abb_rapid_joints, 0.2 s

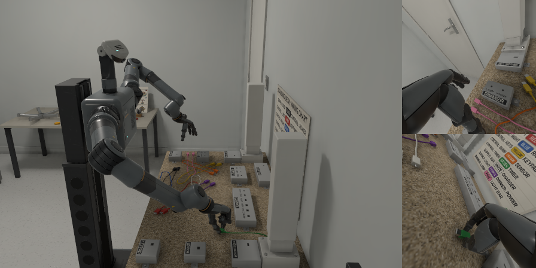R joints 42 84 -85 105 19 -7 44, 546 -322 24, 20 -10 -97, 75 66 8, 4, tips 16 31 123, 24 58 125, 6 45 64, -14 42 56. L joints 59 123 -84 138 -131 58 -69, 370 411 147, 10 -6 -99, -56 -83 0, 96, tips 17 13 122, 29 -106 123, 6 -107 125, -18 -107 121. Torso joints 644. Base. Camera 497 -1399 808, -3 94 -34, 100 3 0
T_ROB_R: MoveAbsJ [41.8,84.4,-84.8,105.0,19.3,-7.1,44.2], vmax, fine, tool0;
T_ROB_R: g_MoveTo 3.6;
T_ROB_R: Set_thumb [16.2,31.2,123.3];
T_ROB_R: Set_index [24.5,58.0,124.9];
T_ROB_R: Set_middle [5.6,44.8,63.8];
T_ROB_R: Set_ring [-13.5,42.4,56.2];
T_ROB_L: MoveAbsJ [59.3,122.8,-84.1,138.1,-131.2,57.7,-69.4], vmax, fine, tool0;
T_ROB_L: g_MoveTo 96.0;
T_ROB_L: Set_thumb [16.8,12.6,122.0];
T_ROB_L: Set_index [29.1,-106.0,123.5];
T_ROB_L: Set_middle [5.6,-106.9,124.6];
T_ROB_L: Set_ring [-18.0,-107.0,121.0];
Set_torso [644.4];
Set_base [0.0,0.0,0.0];

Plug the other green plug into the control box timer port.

T_ROB_R: MoveAbsJ [38.6,83.1,-81.6,104.6,17.6,-9.0,45.6], vmax, fine, tool0;
T_ROB_R: g_MoveTo 0.4;
T_ROB_R: Set_thumb [18.7,38.5,121.3];
T_ROB_R: Set_index [24.5,50.8,122.6];
T_ROB_R: Set_middle [5.6,44.9,63.9];
T_ROB_R: Set_ring [-13.4,42.3,56.6];
T_ROB_L: MoveAbsJ [59.3,122.8,-84.1,138.1,-131.2,57.7,-69.3], vmax, fine, tool0;
